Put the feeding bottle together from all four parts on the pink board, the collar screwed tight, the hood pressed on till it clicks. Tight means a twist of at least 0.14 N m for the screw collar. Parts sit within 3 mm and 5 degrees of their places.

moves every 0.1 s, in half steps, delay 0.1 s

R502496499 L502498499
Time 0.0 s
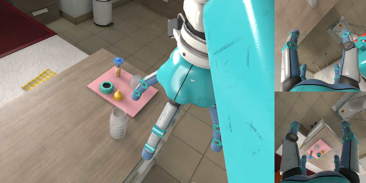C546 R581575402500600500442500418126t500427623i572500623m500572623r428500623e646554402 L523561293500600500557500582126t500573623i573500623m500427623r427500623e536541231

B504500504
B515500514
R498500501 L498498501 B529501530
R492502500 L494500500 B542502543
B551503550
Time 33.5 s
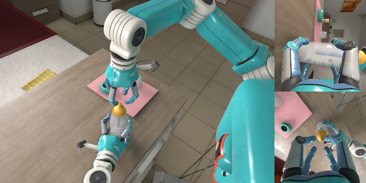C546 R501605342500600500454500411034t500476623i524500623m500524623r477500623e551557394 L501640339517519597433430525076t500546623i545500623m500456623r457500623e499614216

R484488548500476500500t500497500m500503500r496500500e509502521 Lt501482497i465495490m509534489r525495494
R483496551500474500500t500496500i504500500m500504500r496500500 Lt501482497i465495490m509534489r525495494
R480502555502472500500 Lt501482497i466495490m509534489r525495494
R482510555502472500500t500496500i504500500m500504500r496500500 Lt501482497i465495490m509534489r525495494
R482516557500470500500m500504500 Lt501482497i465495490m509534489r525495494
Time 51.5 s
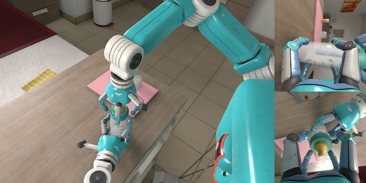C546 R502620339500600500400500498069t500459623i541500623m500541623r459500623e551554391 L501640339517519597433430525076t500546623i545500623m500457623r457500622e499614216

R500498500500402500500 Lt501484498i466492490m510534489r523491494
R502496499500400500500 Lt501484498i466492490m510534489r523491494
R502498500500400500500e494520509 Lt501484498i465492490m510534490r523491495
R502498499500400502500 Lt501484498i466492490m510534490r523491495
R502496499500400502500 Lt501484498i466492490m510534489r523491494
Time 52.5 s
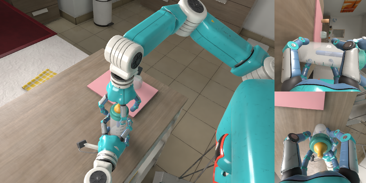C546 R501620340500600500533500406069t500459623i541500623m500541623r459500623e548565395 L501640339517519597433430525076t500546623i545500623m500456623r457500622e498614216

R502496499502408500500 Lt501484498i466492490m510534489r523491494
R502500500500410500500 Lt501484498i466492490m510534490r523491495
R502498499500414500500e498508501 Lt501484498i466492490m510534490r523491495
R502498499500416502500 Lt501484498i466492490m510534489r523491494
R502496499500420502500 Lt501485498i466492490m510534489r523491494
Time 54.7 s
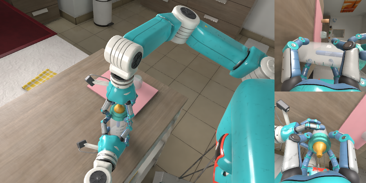C546 R501620340500600500579500561060t500464623i537500623m500537623r463500623e545573397 L501640339517519597433430525076t500546623i545500623m500457623r457500622e499614216

Rt500501500i495500500m500495500r505500500 Lt501485498i466491490m510534489r523491494
Ri494500500m500495500r500500499 Lt501485498i466491490m510534489r523491494
Rt500504499i496500499m500497499r504500499 Lt501485498i466491490m510534490r523491495
Rt500508498i492500498m500492498r510500498 Lt501485498i466491490m510534490r523491495
Rt500512497i487500496m500487496r516500496 Lt501485498i466491490m510534490r523491495
Ri486500496m500486496 Lt501485498i466491490m510534489r523491494
Rt500511497 Lt501485498i466491490m510534489r523491494
Lt501485498i466491490m510534490r523491495
Lt501485498i466491490m510534490r523491495
Lt501485498i466491490m510534490r523491495
R502496499500508502500 Lt501485498i466491490m510534489r523491494
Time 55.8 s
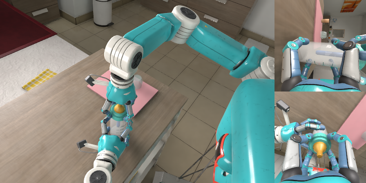C546 R501620340500600500579500561052t500467623i532500623m500532623r466500623e545573397 L501640339517519597433430525076t500546623i545500623m500457623r457500622e498614217

R502496499500522502500 Lt501485498i466491490m510534489r523491494
R502498500500538500500 Lt501485498i466491490m510534490r523491495
R502498500500552500500e501488496 Lt501485498i466491490m510533490r523491495
R502498499500562500500 Lt501485498i466491490m510534490r523491495
R502496499500570500500 Lt501485498i466491490m510534490r523491495
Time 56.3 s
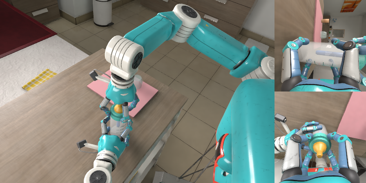C546 R501620340499600500595501531052t500467623i532500623m500532623r466500623e546572397 L501640339517519597433430525076t500546623i545500623m500456623r457500622e498614217

R502498500500574500500 Lt501485498i466491490m510534490r523491495
R502498500500578500500e504486499 Lt501485498i466491490m510534490r523491495
R502498499500578500500 Lt501485498i466491490m510534490r523491495
R502498499500576500500 Lt501485498i466491490m510534489r523491494
R502498499500572500500 Lt501485498i466491490m510534489r523490494
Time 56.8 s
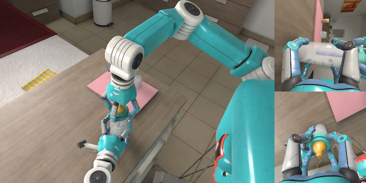C546 R502620339500600500592501461052t500467623i532500623m500532623r466500623e547569396 L501640339517519597433430526076t500546623i545500623m500457623r457500622e498614217

R502498499500566500500e504488499 Lt501485498i466491490m510534490r523490495
R502498499500556500500 Lt501485498i466491490m510534490r523490495
R502498500500544500500 Lt501485498i466491490m510534490r523490495
R500498500500530500500 Lt501485498i466491490m510534489r523490494
R502498499500514500500 Lt501485498i466491490m510534489r523490494
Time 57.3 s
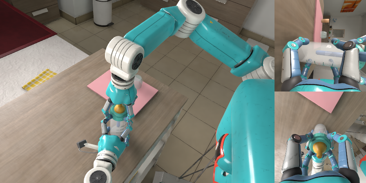C546 R502620339500600500560501420052t500467623i532500623m500532623r466500623e547567396 L501640339517519597433430526076t500546623i545500623m500456623r457500622e498614217

R502498499 Lt501485498i466491490m510534490r523490495
Ri487499496m499487496r515499496 Lt501485498i466491490m510534490r523490495
Ri487499496m499487496r515499496 Lt501485498i466491490m510534490r523490495
Ri487499496m499487496r515499496 Lt501485498i466491490m510534489r523490494
Ri487499496m499487496r515499496 Lt501485498i466491490m510534489r523490494
Ri487499496m499487496r515499496 Lt501485498i466491490m510534490r523490495
Ri487499496m499487496r515499496 Lt501485498i466491490m510534490r523490495
Ri487499496m499487496r515499496 Lt501485498i466491490m510534490r523490495
Ri487499496m499487496r515499496 Lt501485498i466491490m510534490r523490495
Ri487499496m499487496r515499496 Lt501485498i466491490m510534490r523490495
R502500500500504500500i487499496m499487496r515499496 Lt501485498i466491490m510534489r523490494
R502500500500518500500i487499496m498487496r515499496 Lt501485498i466491490m510534489r523490494
R502498500500536500500i487498496m498487496r515498496 Lt501485498i466491490m510534490r523490495
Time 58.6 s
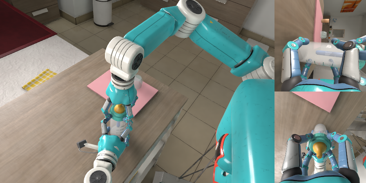C546 R502620339500600500556501417052t500467623i532500623m500532623r466500623e547567396 L501640339517519597433430526076t500546623i545500623m500456623r457500622e498614216

R502498499500556500500i487498496m498487496r515498496e505486497 Lt501485498i466491490m510534490r523490495
R502500499500570500500i487498496m498487496r515498496 Lt501485498i466491490m510534490r523490495
R500500498500578500500i487498496m498487496r515498496 Lt501485498i466491490m510534490r523490495
R500498500498584500500i487498496m498487496r515498496 Lt501485498i466491490m510534490r523490495
R500498498498588500500i487498496m498487496r515498496e505484495 Lt501485498i466491490m510534490r523490495
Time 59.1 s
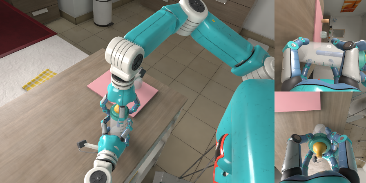C546 R502620339500600501505501400052t500467623i532500623m500532623r466500623e548564395 L501640339517519597433430526076t500546623i545500623m500456623r457500622e498614217

R500500498500588500500i487498496m498487496r515498496 Lt501485498i466491490m510534490r523490495
R500500498500582500500i487498496m498487496r515498496 Lt501485498i466491490m510534489r523490494
R502500500500574500500i487498496m498487496r515498496 Lt501485498i466491490m510534490r523490495
R502500500500562500500i487498496m498487496r515498496e503488495 Lt501485498i466491490m510534490r523490495
R500500498500546500500i487498496m498487496r515498496 Lt501485498i466491490m510534490r523490495
